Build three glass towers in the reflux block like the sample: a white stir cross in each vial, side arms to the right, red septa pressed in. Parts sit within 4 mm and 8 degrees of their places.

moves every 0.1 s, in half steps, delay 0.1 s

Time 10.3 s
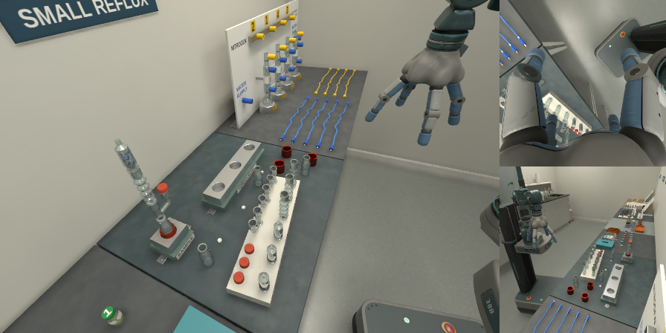C541 R597576375500600500479500402161t500407658i593500658m500593658r407500658e637520320

hold
R500494500
R500480500e500482500
R500464500e500462500
R500454500e500454500
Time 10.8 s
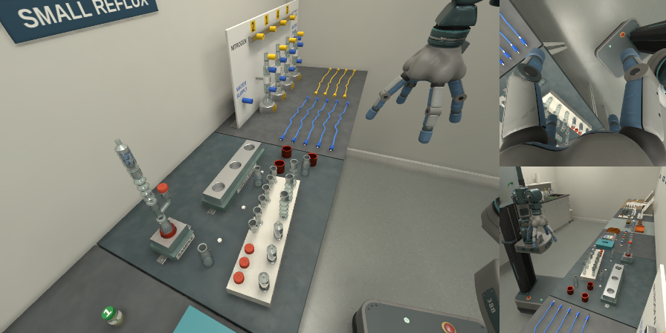C541 R597573375500600500479500402161t500407658i593500658m500593658r407500658e637519320

R500456500e500456500
R500466500e500464500
R500482500e500482500
Re500496500
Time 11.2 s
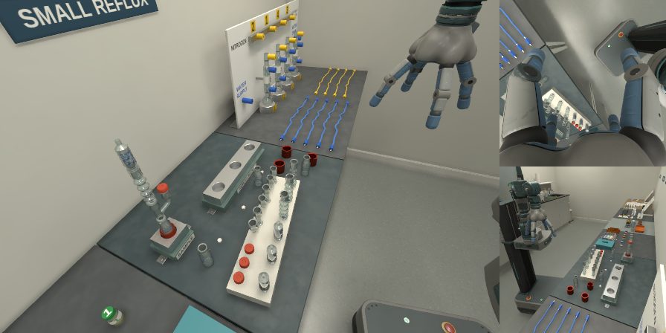C541 R597565375500600500479500402161t500407658i593500658m500593658r407500658e637509320

hold
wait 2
B502500497
B507500488
B515500474
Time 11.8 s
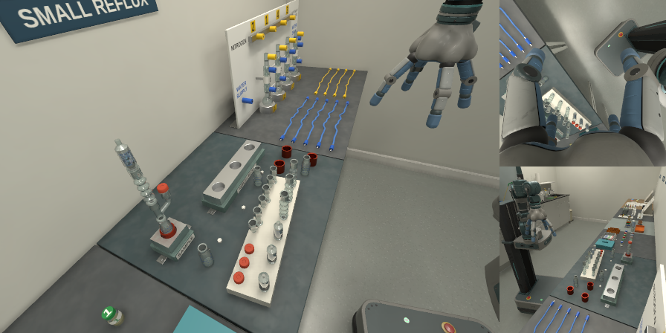C541 R597565375500600500479500402161t500407658i593500658m500593658r407500658e637509320

R499502502 B523499460
B530499448
R502502501 B536498440
B540498434
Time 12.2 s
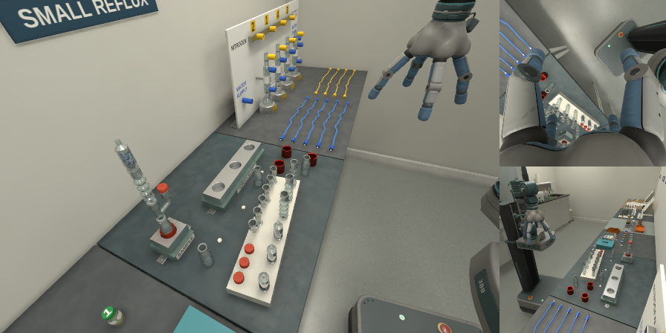C541 R599565383500600500468500405161t500407658i593500658m500593658r407500658e633509324

B542497430
B543497428
B542497430
B540497435
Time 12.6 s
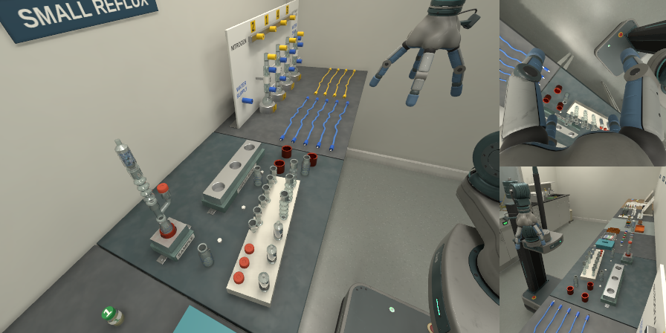C541 R607565399500600500448500414161t500407658i593500658m500593658r407500658e626509333

B535498442
B529498452
B523499464
R500498498 B516499476
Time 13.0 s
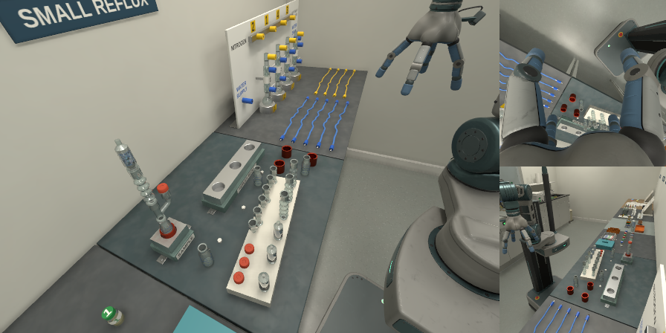C541 R615565411500600500433500425161t500407658i593500658m500593658r407500658e623509342

R498498500 B507499490
R498498498 B506499505
B515500523
B527500541
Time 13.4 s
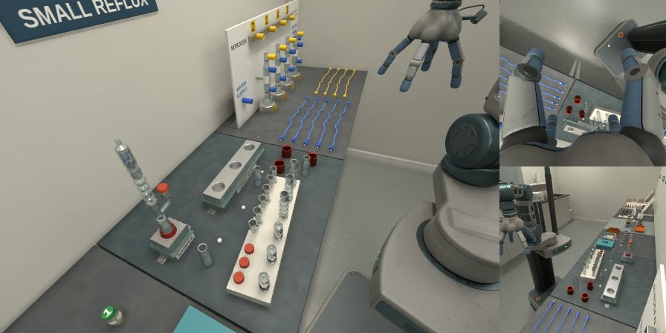C541 R616565413500600500431500428161t500407658i593500658m500593658r407500658e621509346

B537501555
R496498501 B542502564
B543503567
B540502561
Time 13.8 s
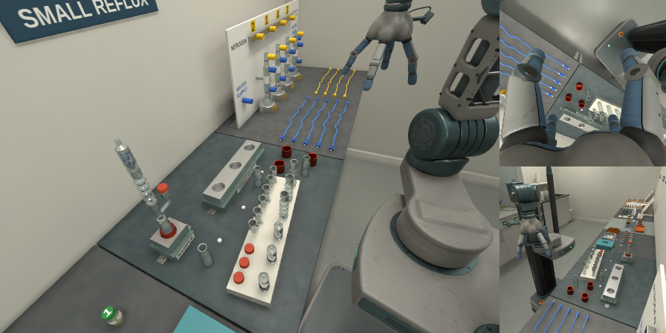C541 R587565423500600500442500419161t500407658i593500658m500593658r407500658e602509356

B534502549
B524501535
B511501517
R507500499
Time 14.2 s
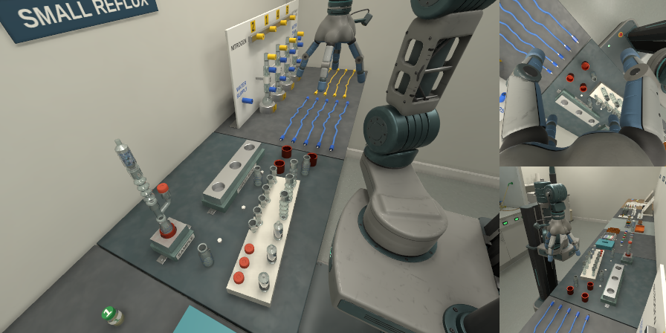C541 R555565427500600500456500410161t500407658i593500658m500593658r407500658e581509364

hold
hold
hold
hold
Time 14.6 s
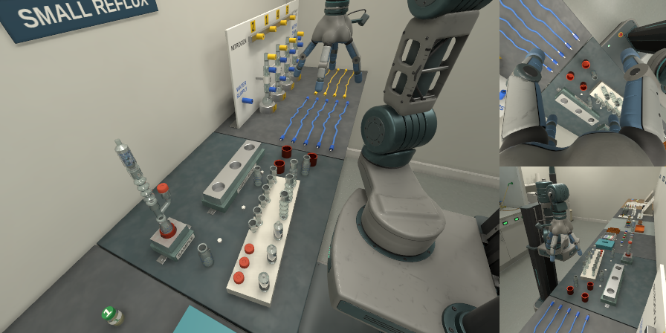C541 R556565427500600500456500410161t500407658i593500658m500593658r407500658e581509363

hold
hold
B500500500
hold
Re511500500
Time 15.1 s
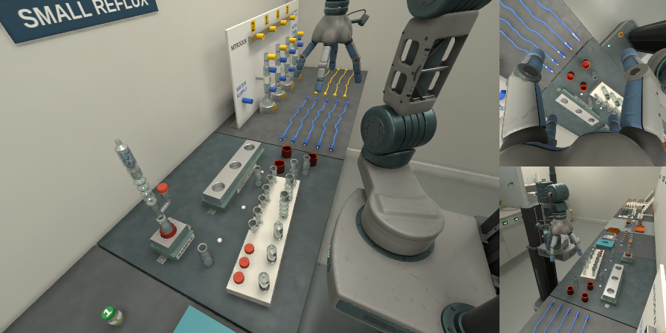C541 R556565427500600500455500410161t500407658i593500658m500593658r407500658e581509363

hold
R501502503t500509500i491500500m500491500r509500500e524500504
R498506505t500512500i488500500m500488500r512500500e541500505
R500510500500502500500t500511500i489500500m500489500r511500500e548500501
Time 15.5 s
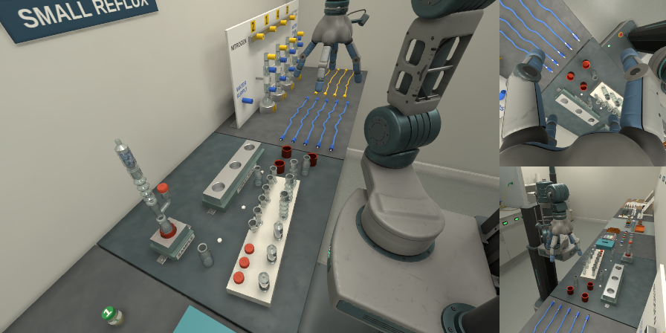C541 R556565427500600500455500411161t500409658i591500658m500591658r409500658e584509364

R501510492t500511499i490500499m500490499r510500499e532500497
R499510493502502501500t500511500i489500500m500489500r511500500e515500496
R497526497502508501500t500511500i489500500m500489500r511500500e510502498
R495556496500516500500t500512500i489500500m500489500r511500500
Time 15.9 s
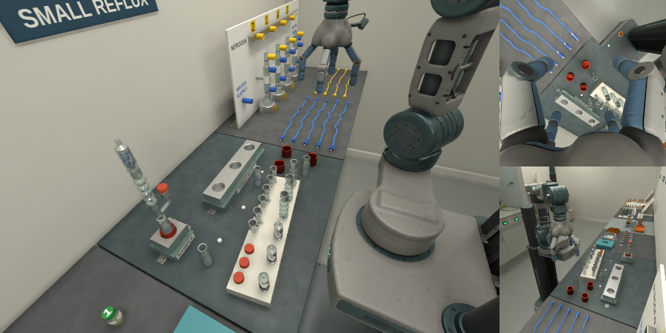C541 R556567427500600500454500411133t500425657i577500658m500577658r423500658e591509364

R495586491500526500500t500511500i489500500m500489500r511500500
R493610490500536500500t500511500i489500500m500489500r511500500
R493622490500544500500t500512500i489500500m500489500r511500500
R493626490500550500500t500512500i489500500m500489500r511500500
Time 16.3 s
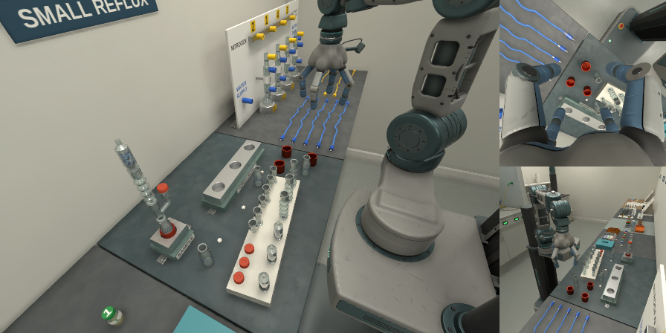C541 R555585425500600500439500421106t500439658i564500658m500564658r436500658e592509364

R491624490502552501500t500512500i488500500m500488500r512500500
R492620488502548501500t500511500i488500500m500488500r512500500
R494610489502542501500t500505500i488500500m500488500r512500500
R495594491502532501500t500504500i494500500m500494500r506500500
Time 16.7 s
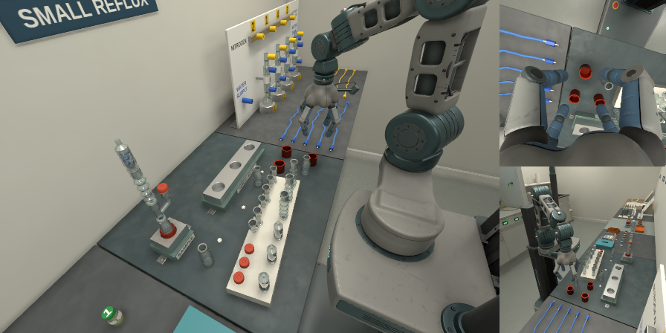C541 R553612423500600500414500448077t500454658i550500658m500550658r450500658e587510371

R496576494500522500500t500501500i498500500m500498500r502500500
R495556496500514500500t500508499i492500498m500492498r508500498
R497538497502510501500t500501500i497500500m500497500r503500500
R499522497
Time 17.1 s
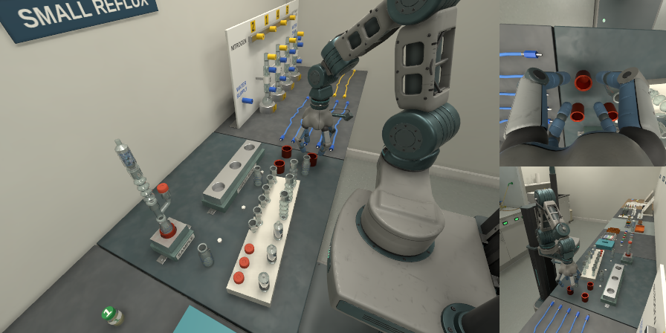C541 R553629421501600499406500465066t500459658i543500658m500543658r457500658e580513379

R501512498m500501500e504508506
R500506500i501500500r499500500e505506504
hold
R497502501
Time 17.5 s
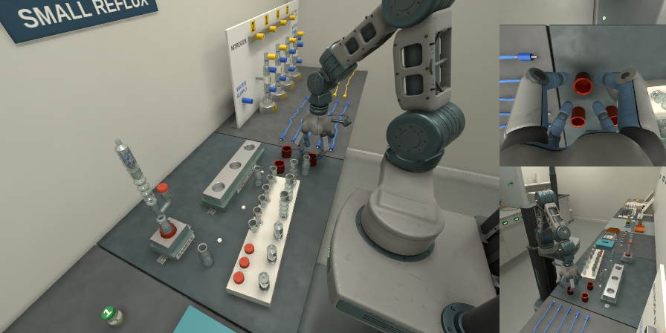C541 R553633421500600500405500467064t500459658i541500658m500541657r459500658e580514381

hold
R500502500
hold
hold
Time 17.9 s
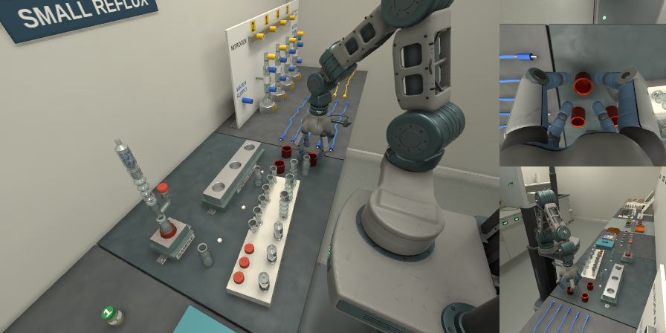C541 R552633421500600500406500467064t500459658i542500658m500541657r458500658e580514381

hold
R500522500t500511500i489500500m500490500r511500500
R501540498t500513500i488500500m500489500r512500500
R501536498t500513500i488500500m500489500r512500500
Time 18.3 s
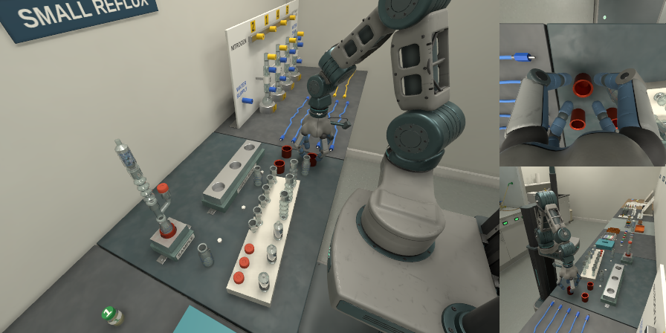C541 R552638421500600500406500467049t500467658i534500658m500535657r466500658e578516384

R500518500t500506500i489500500m500489500r511500500
R501506498t500506500i494500500m500496500r506500500
R500502500t500502499i499500499m500499499r502500499
Rt500507497i492500496m500492496r509500496
Rt500511495i484500492m500484493r517500492
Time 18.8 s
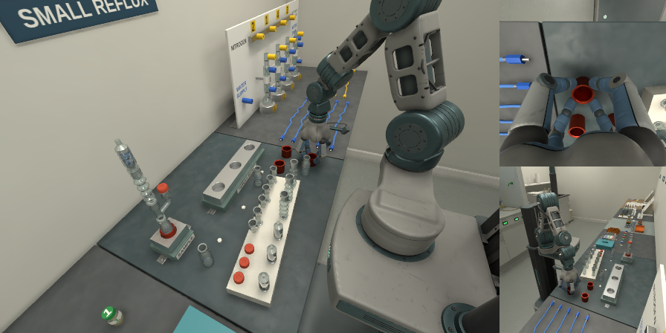C541 R552640421500600500406500467038t500473658i529500658m500530658r471500659e577517385

Rt500514494i479500490m500479491r521500490
R500498500i480500491
R500488500
R498474499
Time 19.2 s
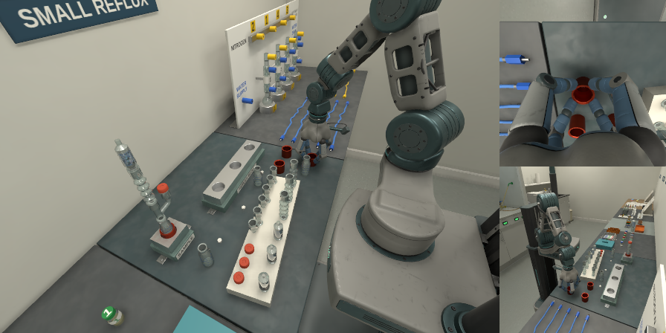C541 R552639421500600500406500467036t500474657i527500657m500528657r473500657e577516385

R490452502
R476434505
R449430512
R424438519
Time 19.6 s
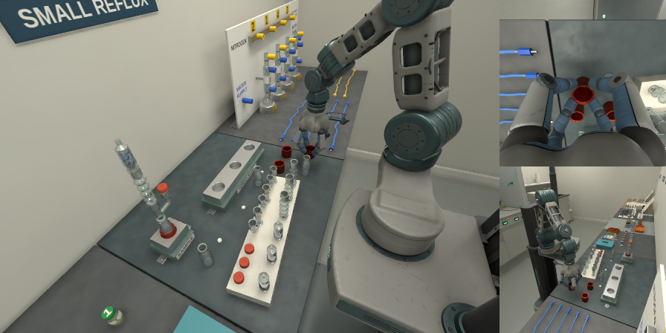C541 R549628422500600501406500467036t500474657i527500657m500528657r473500657e579514380

R400456523
R388474525
R381492526
R381502526
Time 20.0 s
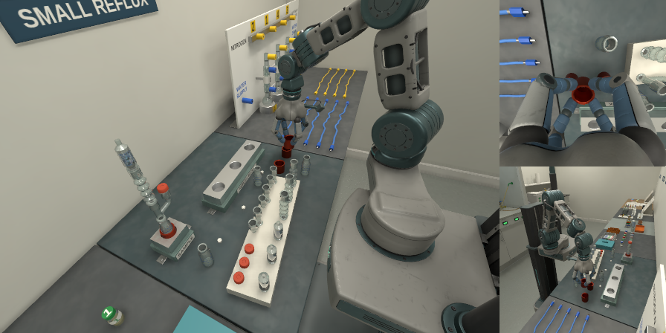C541 R527620427500600500406500467036t500474657i527500657m500528657r473500657e569514382

R386504524499500502500
R395504524e427534531
R410504521e438534525
R425504517
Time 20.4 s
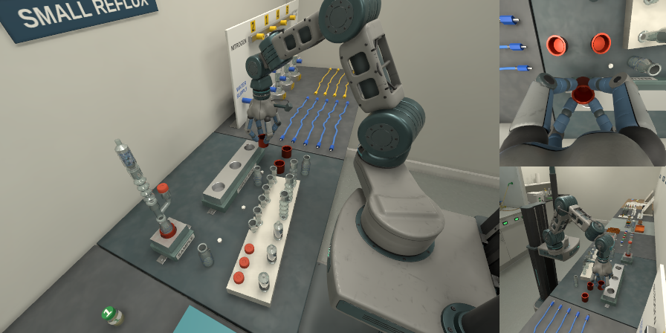C541 R503621432500600499405500467036t500474657i527500657m500528657r473500657e552520389

R442502512
R459502508
R476500505
R488500503
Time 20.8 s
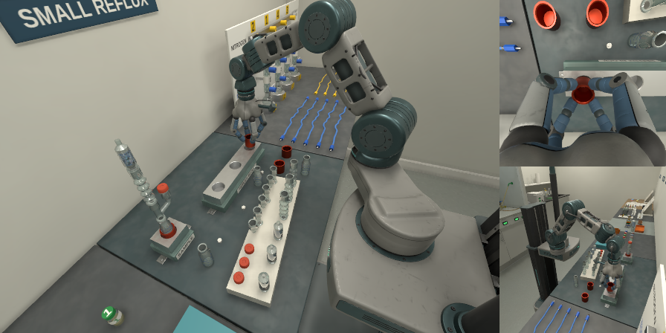C541 R492622434500600499405500467036t500474657i527500657m500528657r473500657e542525392

R495500502
R497502501
R500502500
R500502500
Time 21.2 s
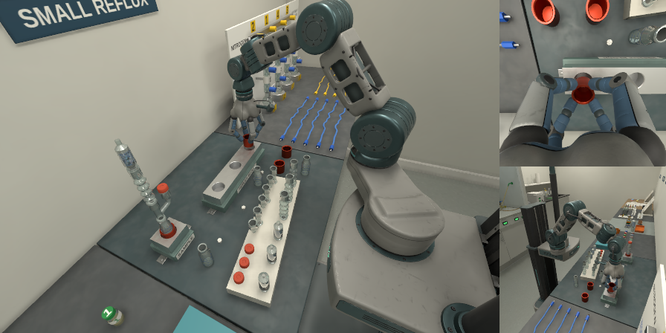C541 R491622435500600500405500467036t500474657i527500657m500528657r473500657e541526393

R501502498
R500502500
hold
R500500500
hold
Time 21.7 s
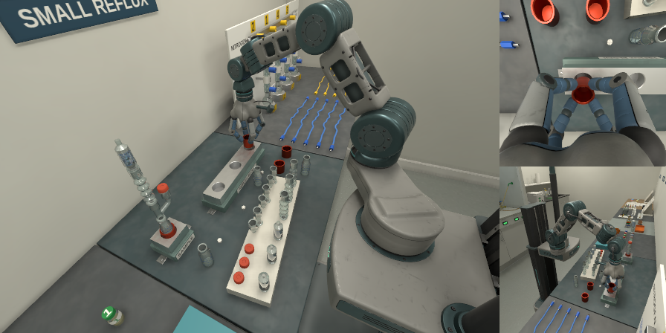C541 R491623435500600500406500467036t500474657i527500657m500528657r473500657e540526393

hold
R503502499
R503506497501500498500
R503508497
R501510498500498500500
R502510501502494501500
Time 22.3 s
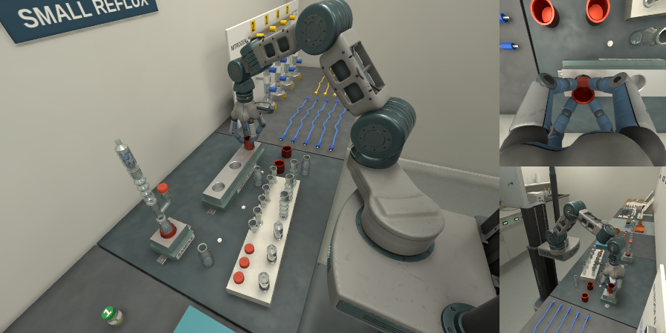C541 R491624434500600500406500467036t500474657i527500657m500528657r473500657e540526393

R502510501502488501500
R500510500500482500500
R498512499500478500500
R499512502500478500500
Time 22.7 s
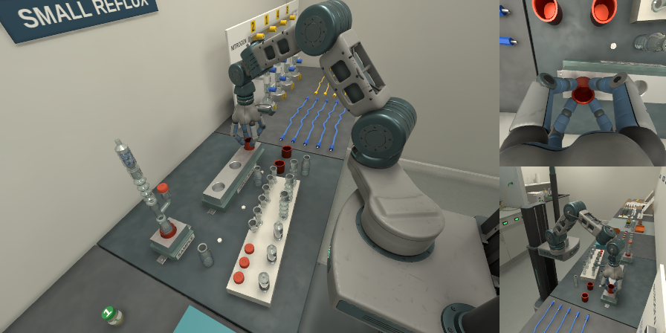C541 R491626434500600500409500459036t500474657i527500657m500528657r473500657e540527393

R500510500500478500500
R500510500500476500500
R500514500500476500500
R501516498500476500500
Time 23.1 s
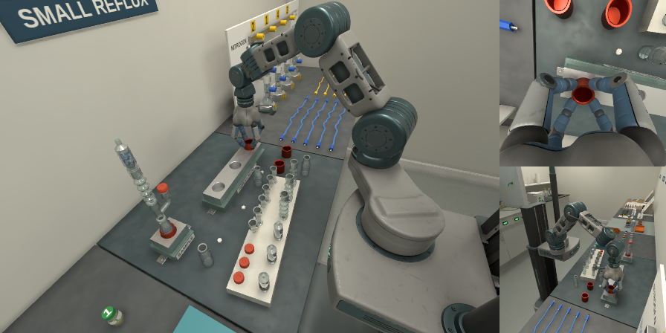C541 R491628435500600501417500445036t500474657i527500657m500528657r473500657e540528394

R501518498498474499500
R500518500499474497500
R500516500501474498500
R501514498500480500500
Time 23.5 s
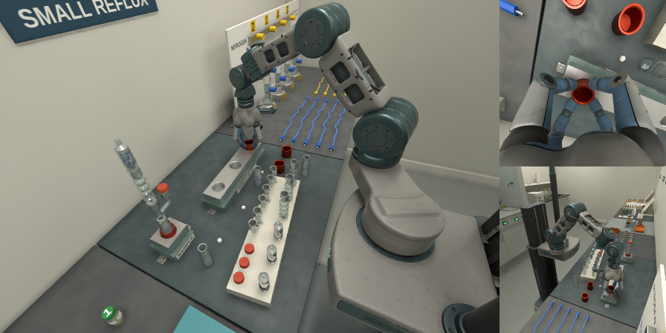C541 R491629435500600501427500431036t500474657i527500657m500528657r473500657e539528394

hold
hold
R500512500499482497500
R500512500499470497500
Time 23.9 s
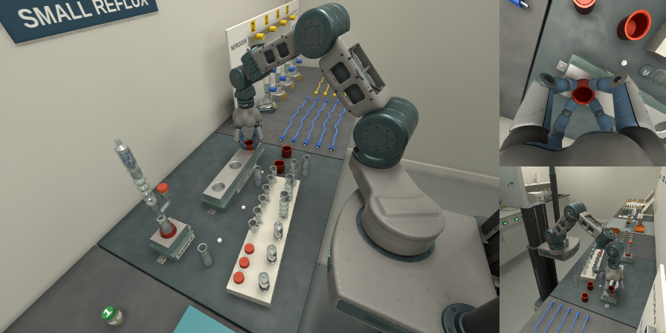C541 R491629435499600501434500425036t500474657i527500657m500528657r473500657e539529394

R500510500500478500500
hold
R501498498500498500500
hold
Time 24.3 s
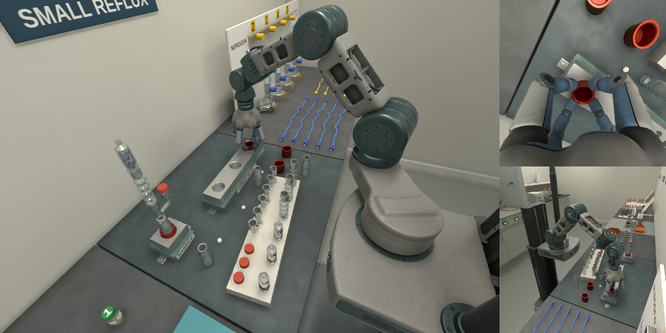C541 R491631435500600501444500417036t500474657i527500657m500528657r473500657e539529394

R500500500t500509496i485501494m500485494r515501494
Rt500503499i495500498m500495498r505500498
R500502500t500499500i501500500m500501500r499500500
Rt500497500i503500500m500503500r497500500
R500498500t500495500i505500500m500505500r495500500
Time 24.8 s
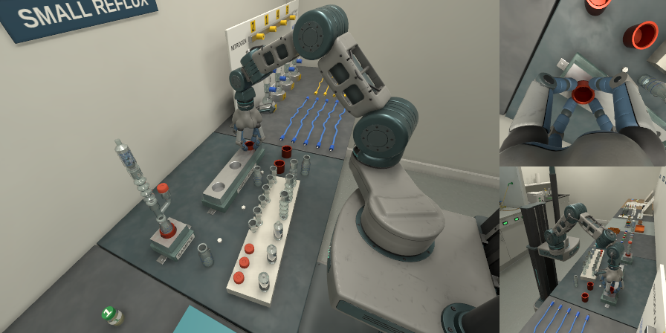C541 R491631435500600501445501417038t500473657i528500657m500530657r471500657e539529394

R500488500t500485500i514500500m500514500r486500500
R504478500t500487500i511500500m500511500r489500500
R520468500500508500500t500492500m500506500
R543464502500520500500
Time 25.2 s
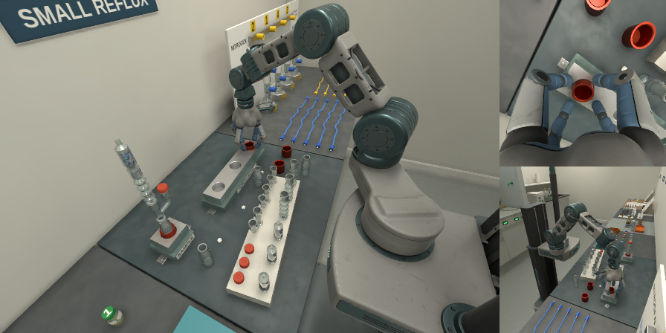C541 R491628435500600501445501417061t500460657i539500657m500540657r461500658e540528394

R575480503500538500500
R603502504498552499500
R609518505497556501500e570486500
R603526504499554502500e565490501
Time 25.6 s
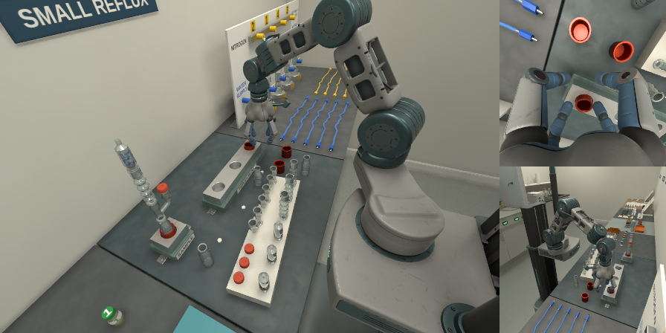C541 R506624435500600501425501434064t500458657i541500657m500541657r458500658e551522391

R586526503500544500500e548494500
R567522501498532499500
R546520501499520497500
R531518503501512498500
